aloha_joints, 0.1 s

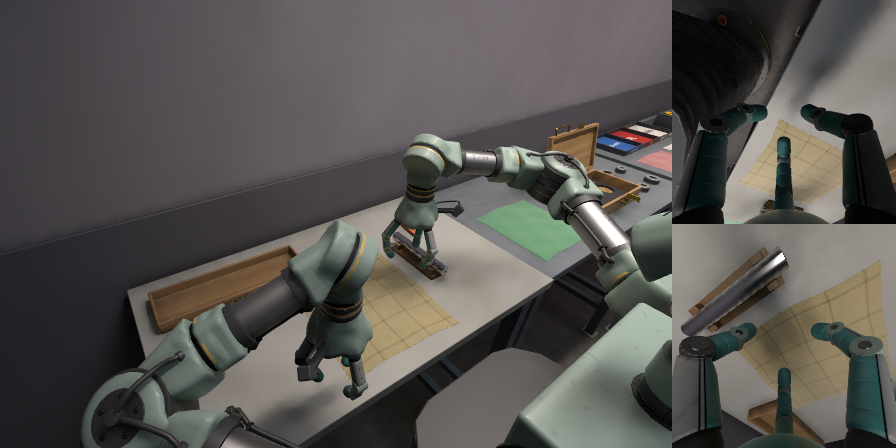R joints 104 31 -89 94 -118 121 86, 509 -147 88, 0 0 -100, -46 89 0, 70, tips 0 -44 147, 37 21 146, -37 22 147. L joints 91 40 -60 133 -125 145 97, 336 177 92, 0 0 -100, 53 85 -1, 44, tips 0 30 147, 26 -15 146, -26 -15 146. Torso joints 255. Base. Camera 47 394 618, 68 -48 -55, -56 -83 2
[1.580, 0.705, -1.047, 2.322, -2.189, 2.524, 1.699, 0.31, 0.000, 0.030, 0.147, 0.026, -0.015, 0.146, -0.026, -0.015, 0.146, 1.822, 0.549, -1.549, 1.647, -2.064, 2.105, 1.493, 0.50, 0.000, -0.044, 0.147, 0.037, 0.021, 0.146, -0.037, 0.022, 0.147, 0.255, 0.000, 0.000, 0.000]

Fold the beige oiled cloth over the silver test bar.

[1.580, 0.705, -1.047, 2.322, -2.189, 2.524, 1.699, 0.31, 0.000, 0.030, 0.146, 0.026, -0.015, 0.146, -0.026, -0.015, 0.146, 1.822, 0.587, -1.556, 1.607, -2.085, 2.122, 1.571, 0.50, 0.000, -0.044, 0.147, 0.037, 0.021, 0.146, -0.037, 0.022, 0.147, 0.255, 0.000, 0.000, 0.000]
